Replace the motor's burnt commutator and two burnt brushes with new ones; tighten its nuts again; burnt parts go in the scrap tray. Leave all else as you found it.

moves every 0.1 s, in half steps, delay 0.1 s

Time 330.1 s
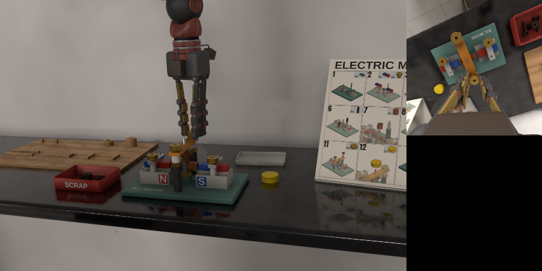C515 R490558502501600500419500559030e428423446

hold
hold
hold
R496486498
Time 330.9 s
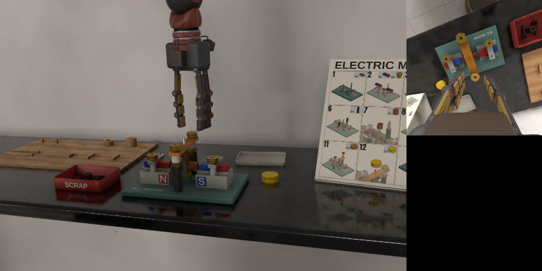C515 R491552502502600500414501550052e427421445

R554494489500398500500
R556506488500398500500
R552510490500398500500
R550512490500398500500
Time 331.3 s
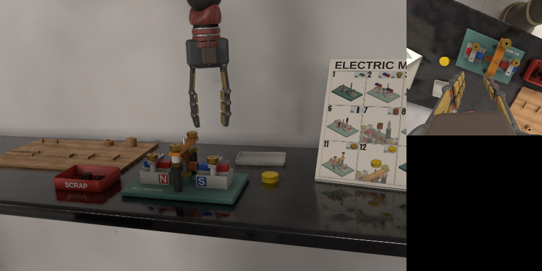C515 R503552501501600501402501479052e433424444

R548516491502398499500
R550520490501398497500
R547524489499398498500
R545528490499396498500
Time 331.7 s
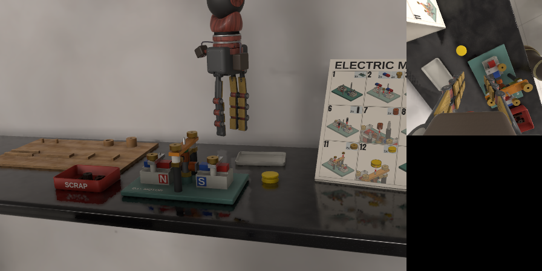C515 R514557499501600501443501418052e440432444

R545530490502396499500
R542532489502398499500
R543530491501398497500
R542530492501398497500
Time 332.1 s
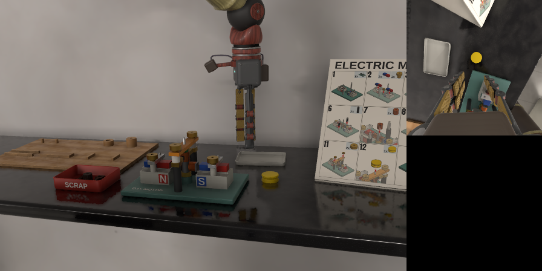C515 R524564497500600501515501401052e446442444

R541532490501398497500
R537534492501400497500
R530540492501402497500
R519536493499416498500
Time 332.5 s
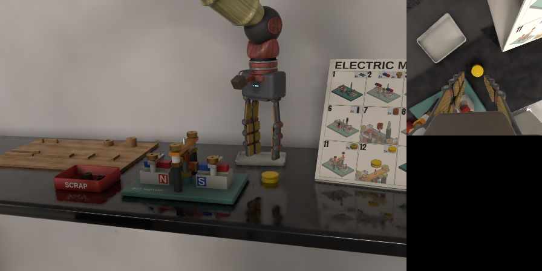C515 R532572496500600501578500437052e452454444

R509526495499440498500
R501514497501464497500
R496504498502484499500
R496496498
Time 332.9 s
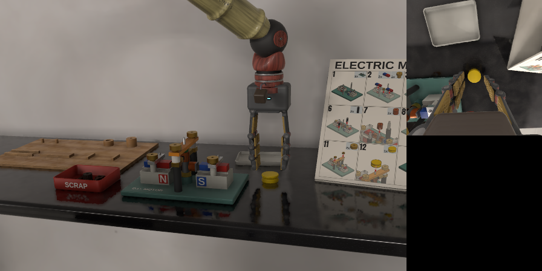C515 R535578496501600500596500472052e454461445

hold
hold
R497512499
R497526499
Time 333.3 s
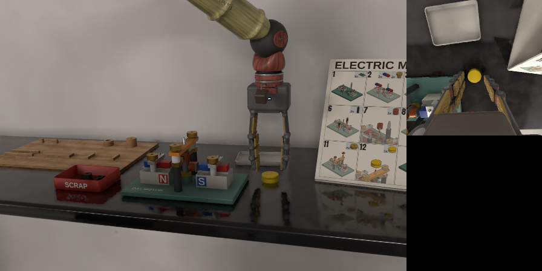C515 R535578496500600501596500472052e455461444

R496532498
R499522498
R498510497
hold
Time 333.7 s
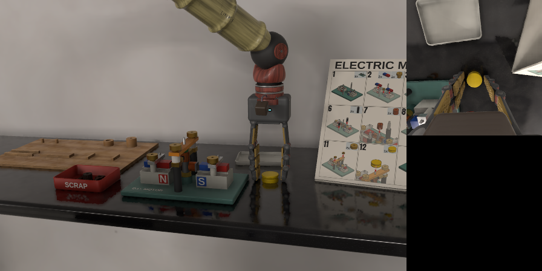C515 R535584496500600500596500472052e455466445

hold
hold
R496496498500500500483
hold
hold
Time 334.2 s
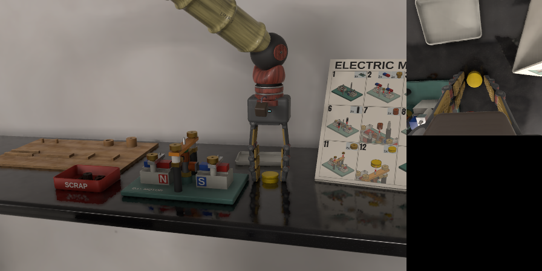C515 R535585496500600500596500472052e455466445

hold
hold
hold
hold
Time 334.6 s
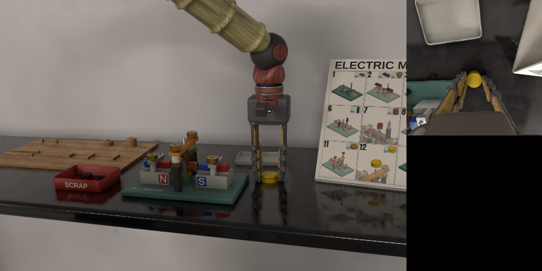C515 R535585496500600500596500472039e455466445

hold
R499492498500500500495
R499478498
R495458499
R482438497
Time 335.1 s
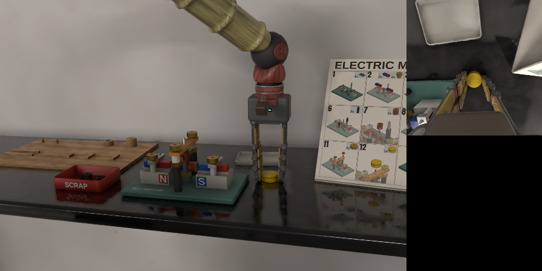C515 R535583496500600500596500472038e455465445

R465428492
R443428489500500500500
R426430488
R417434488
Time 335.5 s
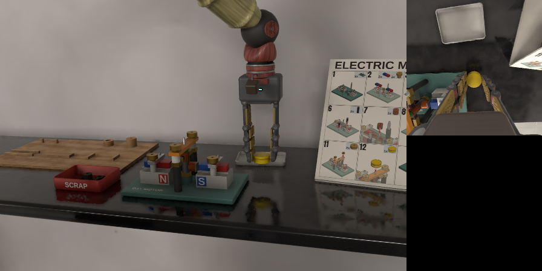C515 R528571495501600501596499472038e450449443

R414436488
R413442486
R410446485
R409452486
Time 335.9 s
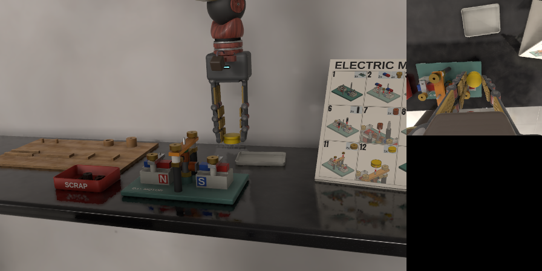C515 R511558493502600501596499472038e439429441

R411458487
R420470489
R432480491
R451494492
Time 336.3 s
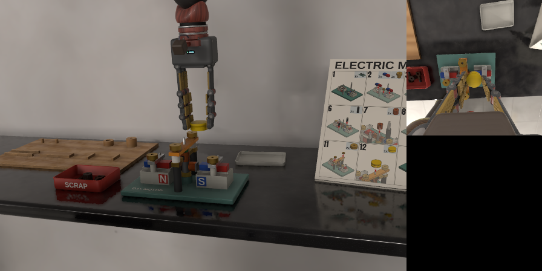C515 R493550490502600501596499472038e427416438

R469504495
R486508496
R494506497
R498504497
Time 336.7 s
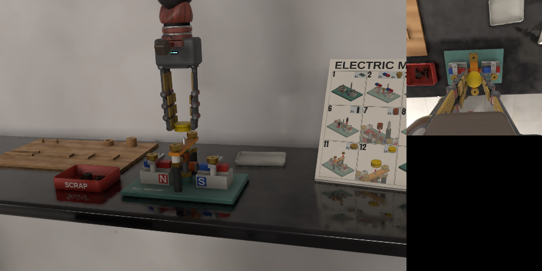C515 R486550489500600501596500472038e424413437

R498502497
R496500498
hold
hold
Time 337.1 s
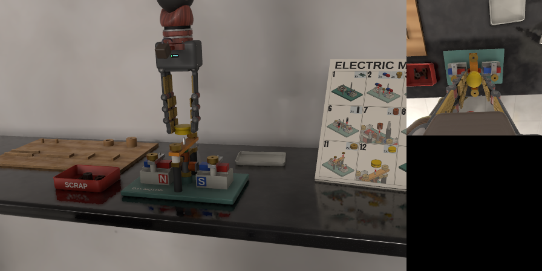C515 R486552489500600501596500472038e424414438

R499494498
hold
hold
R498496497
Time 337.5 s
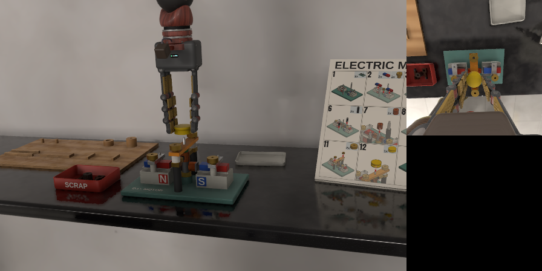C515 R486552489500600501596500472038e424414438

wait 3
R499498498
R499500498
R498502497
R498504497
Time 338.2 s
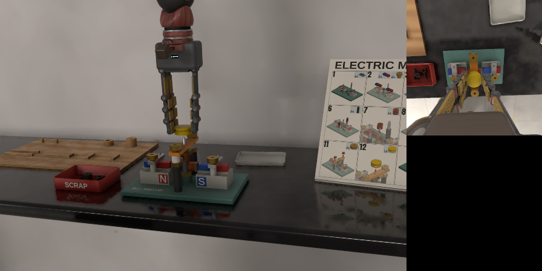C515 R486552489500600501596500472038e424414438

R498506497
R499506498
R498506497
R496506498
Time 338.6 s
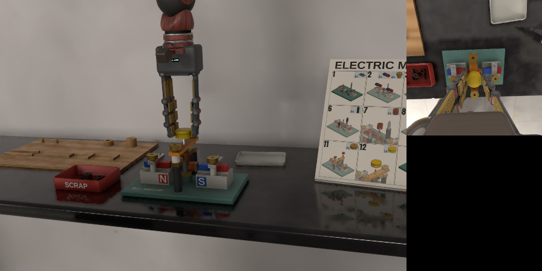C515 R486554489500600501596500472038e425415438

R496506498
R497506499
R499508498
R498508497
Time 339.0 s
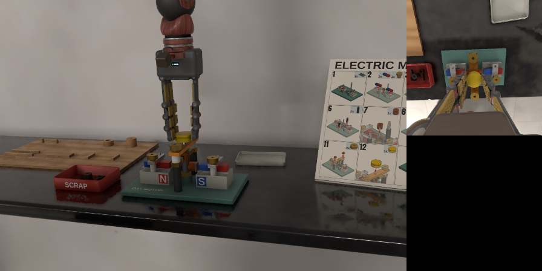C515 R486556489500600501596500472038e426416439

R498504497
hold
hold
R496496498
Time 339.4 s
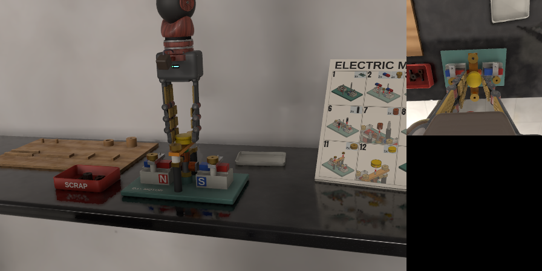C515 R486557489500600501596500472038e426417439

R496492498
R498490497
hold
hold
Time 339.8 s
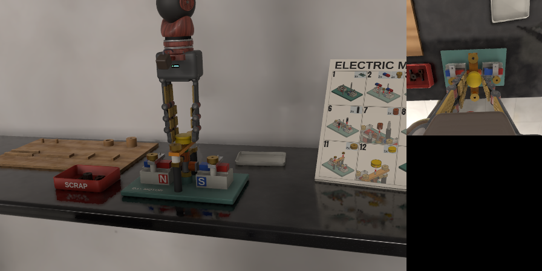C515 R486557489500600501596500472038e426417439

R496496498
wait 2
R498494497
R499496498
hold
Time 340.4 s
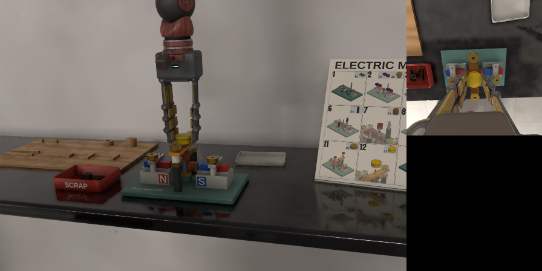C515 R486557489500600501596500472038e426417439

hold
R496496498
R496496498500500500515
hold
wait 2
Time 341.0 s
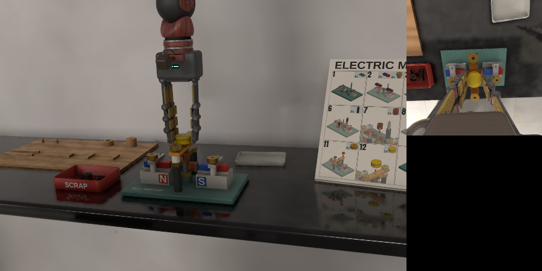C515 R486557489500600501596500472038e426417439

hold
hold
hold
R499480498
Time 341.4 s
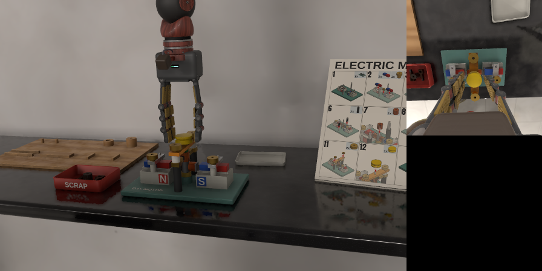C515 R486557489500600501596500472053e426417439

R499454498
R498428497
R496416489
R492412475
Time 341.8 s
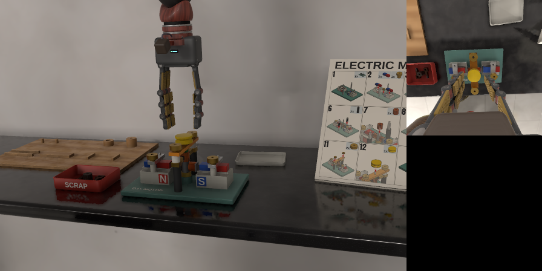C515 R486547489500600501596500472053e423412437

R485414455
R482426446
R482440446
R486460457
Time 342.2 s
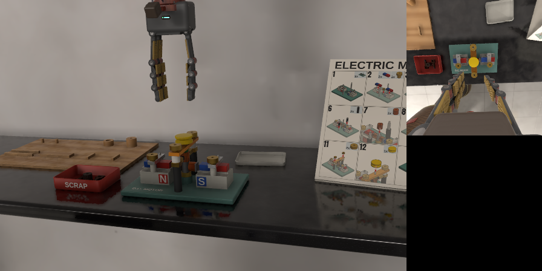C515 R483531480501600501596500472053e416401428

R491474473
R494486485
hold
hold
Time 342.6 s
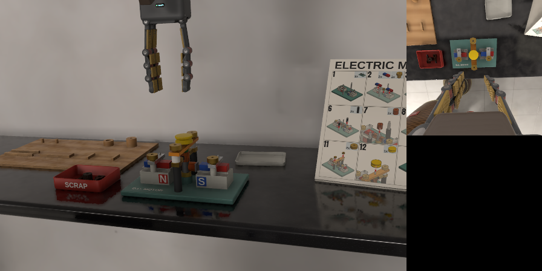C515 R482526475500600501596500472053e412397423

hold
hold
hold
hold
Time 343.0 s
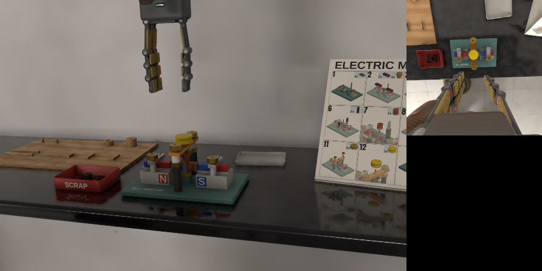C515 R482526475500600500596500472053e412397423

hold
hold
hold
hold
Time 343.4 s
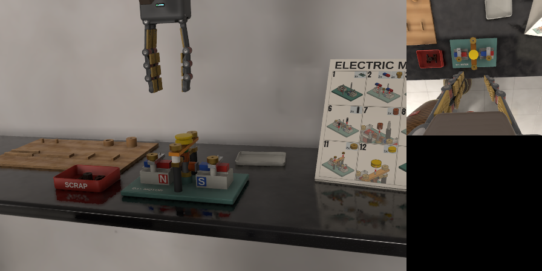C515 R482526475500600500596500472053e412397423

done
